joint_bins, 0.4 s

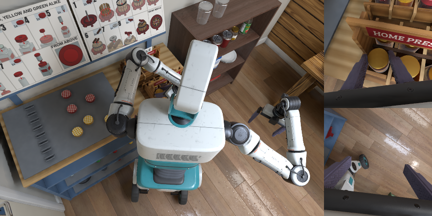R joints -60 56 82 132 -90 114 -140, 190 -484 1007, 0 0 -100, -50 -86 0, 128. L joints 104 -5 -120 100 85 -92 159, 418 70 923, 33 51 -80, 84 -55 0, 50. Torso joints 400. Base. Camera -311 116 2054, 48 -5 -88, 4 -100 8

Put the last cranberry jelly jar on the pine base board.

128 128 128 128 128 128 128 255 128 128 128 128 128 128 128 129 128 128 128 128
